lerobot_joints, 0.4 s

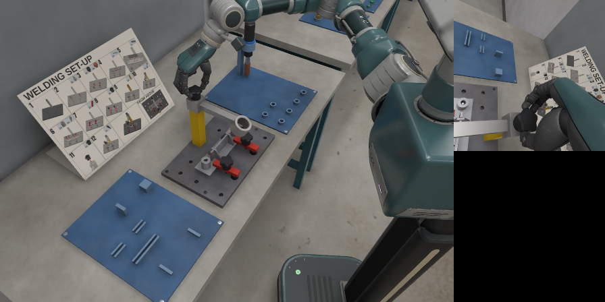R joints 118 76 -113 106 98 -55 -1, 525 -293 233, 0 1 -100, 87 50 0, 32, tips 8 23 124, 25 68 125, 6 72 126, -10 42 56, -22 42 51. Torso joints 685. Base. Camera 399 471 860, 3 -65 -76, -100 -6 1
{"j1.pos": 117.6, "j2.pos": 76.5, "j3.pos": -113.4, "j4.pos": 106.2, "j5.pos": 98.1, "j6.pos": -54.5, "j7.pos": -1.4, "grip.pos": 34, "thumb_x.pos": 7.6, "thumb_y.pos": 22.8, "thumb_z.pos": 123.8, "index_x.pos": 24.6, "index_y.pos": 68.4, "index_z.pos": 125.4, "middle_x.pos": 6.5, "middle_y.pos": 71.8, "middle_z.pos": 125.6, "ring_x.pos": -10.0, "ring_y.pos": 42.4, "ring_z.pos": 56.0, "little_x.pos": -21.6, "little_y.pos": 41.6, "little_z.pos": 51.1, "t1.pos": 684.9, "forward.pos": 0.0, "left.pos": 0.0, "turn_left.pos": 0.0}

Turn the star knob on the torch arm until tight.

{"j1.pos": 117.7, "j2.pos": 76.5, "j3.pos": -113.5, "j4.pos": 106.4, "j5.pos": 97.5, "j6.pos": -54.6, "j7.pos": -0.7, "grip.pos": 44, "thumb_x.pos": 10.0, "thumb_y.pos": 15.6, "thumb_z.pos": 123.8, "index_x.pos": 24.3, "index_y.pos": 76.0, "index_z.pos": 125.2, "middle_x.pos": 6.4, "middle_y.pos": 79.0, "middle_z.pos": 125.6, "ring_x.pos": -10.1, "ring_y.pos": 41.5, "ring_z.pos": 57.3, "little_x.pos": -21.4, "little_y.pos": 41.1, "little_z.pos": 52.7, "t1.pos": 684.9, "forward.pos": -0.2, "left.pos": 0.0, "turn_left.pos": 0.0}
